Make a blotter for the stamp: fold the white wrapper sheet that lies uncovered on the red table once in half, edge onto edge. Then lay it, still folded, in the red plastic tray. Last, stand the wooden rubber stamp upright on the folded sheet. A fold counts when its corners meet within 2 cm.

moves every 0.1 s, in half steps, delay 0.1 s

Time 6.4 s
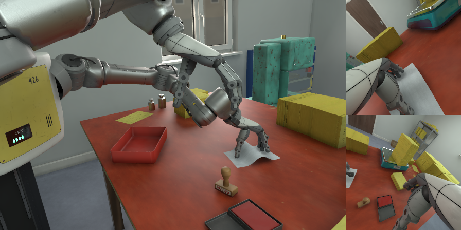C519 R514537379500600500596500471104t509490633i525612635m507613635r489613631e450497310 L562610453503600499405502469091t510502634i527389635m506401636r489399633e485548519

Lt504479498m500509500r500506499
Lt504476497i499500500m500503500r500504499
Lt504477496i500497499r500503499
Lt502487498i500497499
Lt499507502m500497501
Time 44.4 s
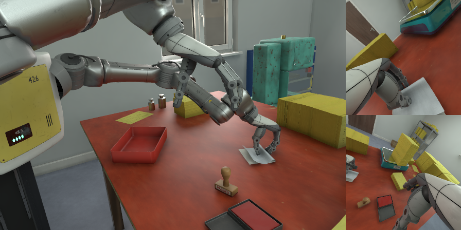C519 R514537379500600500596500471104t509490633i525612635m507613635r489613631e450497310 L576610453502600500401502484018t513482634i523447632m506448630r489414632e489544514

Li500504497
Li500504497
hold
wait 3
Li499504496m499506494
hold
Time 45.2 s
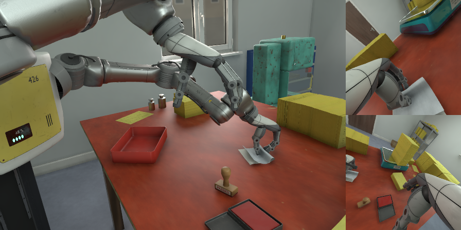C519 R514537379500600500596500471104t509490633i525612635m507613635r489613631e450497310 L576610453502600500401502484013t513482634i523453627m506452625r489414632e489544514

Li499503496m500505494
Li499503496m500502496
hold
Li499503496
Li500503496
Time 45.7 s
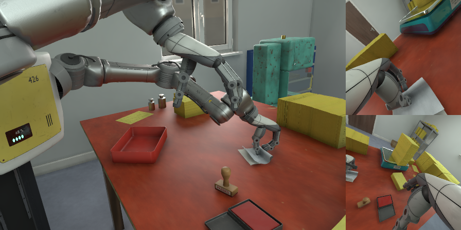C519 R514537379500600500596500471104t509490633i525612635m507613635r489613631e450497310 L576610453502600500401502484008t513482634i521459621m505458616r489414632e489544514

Li500502496
hold
hold
Li500498503m500496505
hold
Li500498503m500497505
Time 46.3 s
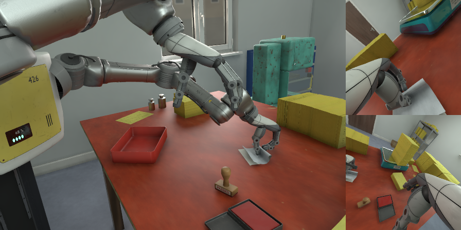C519 R514537379500600500596500471104t509490633i525612635m507613635r489613631e450497310 L576610453502600500401502484007t513482634i521460617m505457618r489414632e489544514

Li500498503
Li500498503m500499502
Li500498503
Li500498503
hold
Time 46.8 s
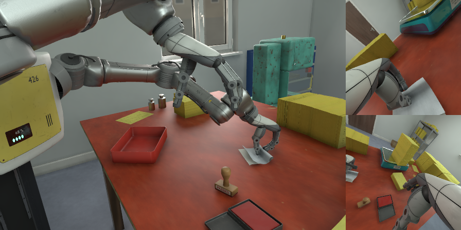C519 R514537379500600500596500471104t509490633i525612635m507613635r489613631e450497310 L576610453502600500401502484011t513482634i521456623m505454623r489414632e489544514

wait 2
Li500504496m500505494
hold
Li500503496m500504494
Li500502496m500502495
Li499502496
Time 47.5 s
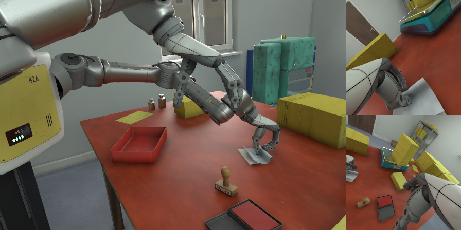C519 R514537379500600500596500471104t509490633i525612635m507613635r489613631e450497310 L576610453502600500401502484007t513482634i522459621m505458617r489414632e489544514

Li499502496
hold
Li500501499
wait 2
L496496499
L496492499
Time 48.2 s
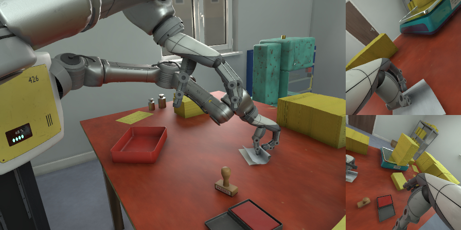C519 R514537379500600500596500471104t509490633i525612635m507613635r489613631e450497310 L576610453502600500401502484006t513482634i521461616m505459614r489414632e489544514

L498492499
hold
hold
Lt502486500
Lt502485501
Lt502485501
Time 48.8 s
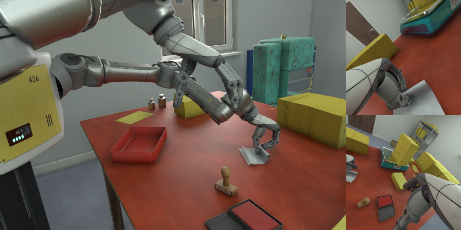C519 R514537379500600500596500471104t509490633i525612635m507613635r489613631e450497310 L576609453502600500401502484004t513481634i521461616m505459614r489414632e489544514

L498496499500498500500t502486500
hold
L496498499
hold
hold
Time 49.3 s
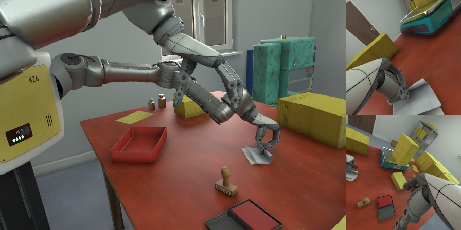C519 R514537379500600500596500471104t509490633i525612635m507613635r489613631e450497310 L576609453502600500402502483000t515469636i521459618m505459614r489414632e489544514

hold
L498494499
L498490499
L498486499500500503500
L498480499499500507500
L500466500498500509500e508476491
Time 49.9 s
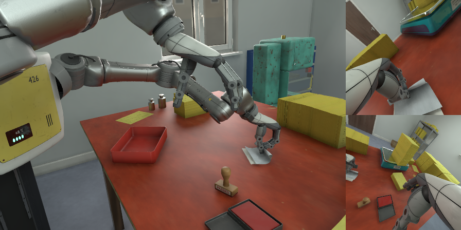C519 R514537379500600500596500471104t509490633i525612635m507613635r489613631e450497310 L576608453501600500402501483000t515469636i521459618m505459614r489414632e489543514

L500452500498500511500e509466489
L496432502497500516500e513456488
L490422502497500519500
L485418502498500514500
L480424504499500510500
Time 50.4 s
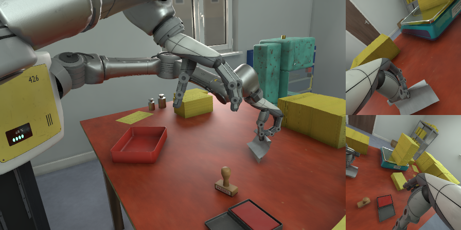C519 R514538379500600500596500471104t509490633i525612635m507613635r489613631e450497309 L575594453488599497402488483000t515469636i521459618m505459614r489414632e491533513

L486452504
L493482499500502503500
hold
hold
hold
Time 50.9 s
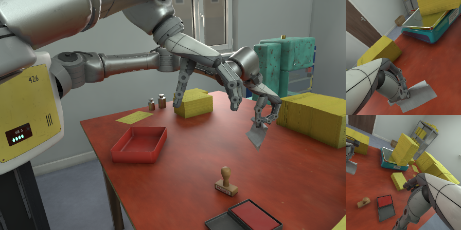C519 R514537379500600500596500471104t509490633i525612635m507613635r489613631e450497309 L573584454483599497403483484000t515469636i521459618m505459614r489414632e490528514

hold
R496496499 L497494500
R497490497e502496501 L497490500e504492493
R498480499e502486501 L498480499e504482493
R498472499e503476500 L497470497e504474493
R496464499e503470500 L496462499e504468493
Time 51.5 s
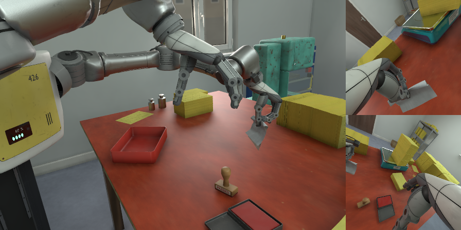C519 R514535379500600500596500471104t509490633i525612635m507613635r489613631e450495310 L573582454483599497403483484000t515469636i521459618m505459614r489414632e490525514

R496458499e502464501 L497456500e504462493
R496450499e500460503 L497450500e504462493
R497450497e500460503 L497450500e504462493
R497456497e502464501 L498456499e504464493
R498462499e503466500 L498460499e505466491
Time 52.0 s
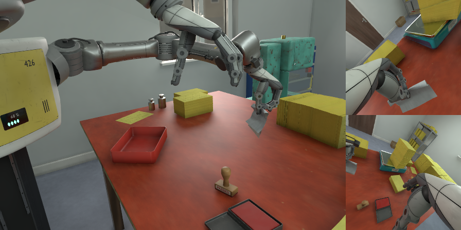C519 R514524379500600500596500471104t509490633i525612635m507613635r489613631e449484310 L573570454483599497403483484000t515469636i521459618m505459614r489414632e490515514

R498458499e503462503 L497456497e504462493
R496458499e502464501 L496456499e504462493
R496460499e502466501 L496458499e504466493
R496462499e503468500 L497460500e504468493
R497458497e503464500 L498458499e505462491
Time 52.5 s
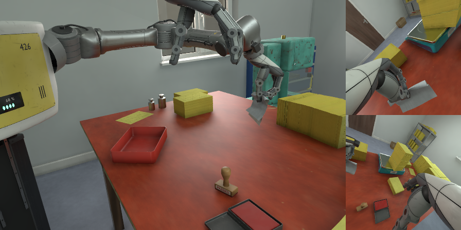C519 R514513379500600500596500471104t509490633i525612635m507613635r489613631e449473310 L573559454483599497403483484000t515469636i521459618m505459614r489414632e490504514

R498456499e502460501 L497454497e505458491
R496456499e502462501 L497456497e504462493
R496460499e502466501 L497458500e504464493
R497460497e502468501 L497460500e504466493
R498464499e502470501 L496462499e504470493
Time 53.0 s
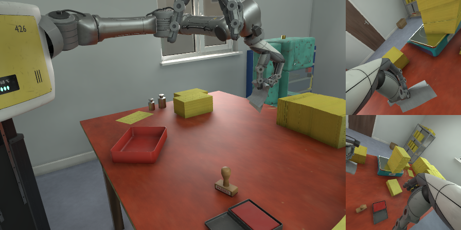C519 R514502379500600500596500471104t509490633i525612635m507613635r489613631e449462310 L573548454483599497403483484000t515469636i521459618m505459614r489414632e490493514

R496468499e504472501 L497466497e505472491
R496462499e503466500 L498462499e505466491
R497456497e502462501 L496456499e504462493
R496458499e502464501 L496456499e504464493
R496458499e503466503 L496456499e505464491
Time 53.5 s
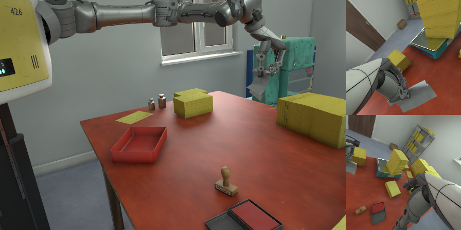C519 R514492379500600500596500471104t509490633i525612635m507613635r489613631e450452310 L573538454483599497403483484000t515469636i521459618m505459614r489414632e490483514

R498460499e503466503 L498460499e505466491
R498462499e502466501 L498460499e505466491
R496464499e503468500 L497464497e505468491
R496460499e503466500 L496458499e504464493
R496456499e502462501 L496454499e504462493
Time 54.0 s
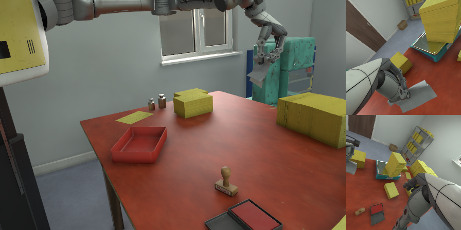C519 R514482379500600500596500471104t509490633i525612635m507613635r489613631e450442310 L573528454483599497403483484000t515469636i521459618m505459614r489414632e490473514

R496458499e502464501 L496456499e505464491
R497460497e503466500 L496460499e505466491
R497462497e503466500 L497462497e505464491
R497468497e503468500 L498466499e505466491
R496476499e503476500 L496474499e505474491
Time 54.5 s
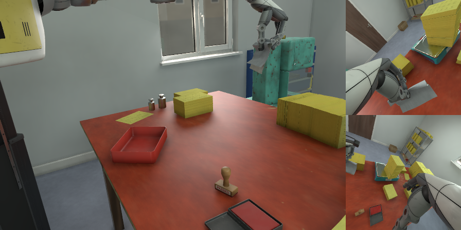C519 R514471379500600500596500471104t509490633i525612635m507613635r489613631e450431310 L573517454483599497403483484000t515469636i521459618m505459614r489414632e490462514

R496484499e503488500 L496484499e504486493
hold
hold
hold
hold
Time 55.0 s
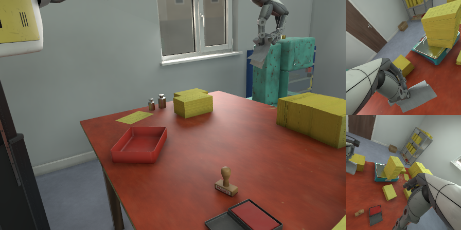C519 R514468379500600500596500471104t509490633i525612635m507613635r489613631e450427309 L573514454483599497403483484000t515469636i521459618m505459614r489414632e490458514

L496494499
R496496499 L492498501
L471510506500510500500
L446526514500520500500
L430534516500528500500
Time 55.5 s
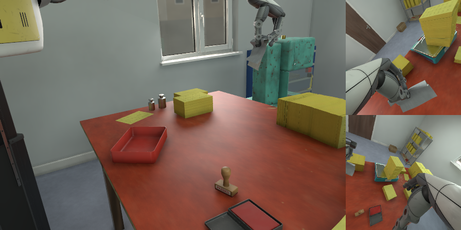C519 R514468379500600500596500471104t509490633i525612635m507613635r489613631e450427309 L571515455483599498402483486000t515469636i521459618m505459614r489414632e489458517

L426536518500534500500
L426536518500536500500
L427536516499536502500
L433536513499538502500
L437534514499538502500e470494535
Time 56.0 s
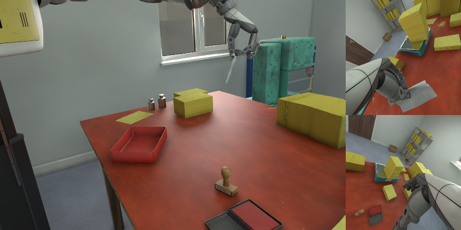C519 R514467379500600500596500471104t509490633i525612635m507613635r489613631e450427309 L550527460484599503403484520000t515469636i521459618m505459614r489414632e478459532

R497498497 L437532514500536503500
L438530513499536502500
L440530514499538502500
L441528515500538500500
L443528514500536500500
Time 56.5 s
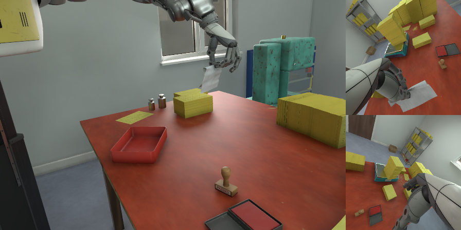C519 R514467379500600500596500471104t509490633i525612635m507613635r489613631e450427309 L535536465486599509416483552000t515469636i521459618m505459614r489414632e469458542

L443530514499536502500
L443530514499536502500
L443528511500538500500
L441528512502536501500
L440530514500536503500
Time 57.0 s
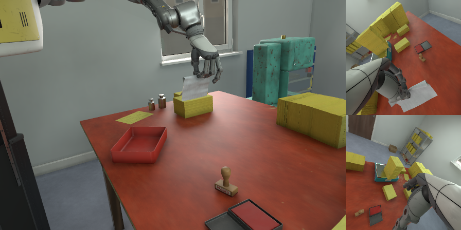C519 R514467379500600500596500471104t509490633i525612635m507613635r489613631e450427309 L520544469490599513439484578000t515469636i521459618m505459614r489414632e462456547

L441530515499536502500
L440530514500536500500
L437532514500536500500
L434534514502536501500
L433534516502536501500
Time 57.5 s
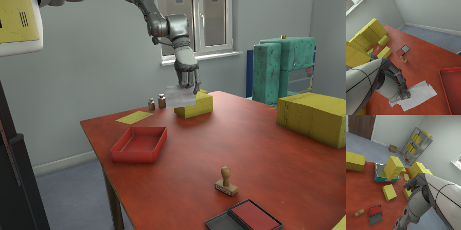C519 R514467379500600500596500471104t509490633i525612635m507613635r489613631e450427309 L504553473495599516469483594000t515469636i521459618m505459614r489414632e457454551

L429536518499536502500
L422538519499536502500
L415542521502536501500e492500506
L409542522502528501500
L407540525500516500500
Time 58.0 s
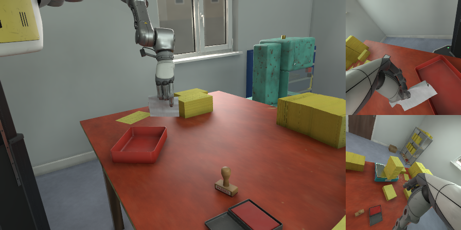C519 R514467379500600500596500471104t509490633i525612635m507613635r489613631e450427309 L484564479501599517502483599000t515469636i521459618m505459614r489414632e453454553

L403540526
L407542522500502500500
L423558518
L445572511
L472580499
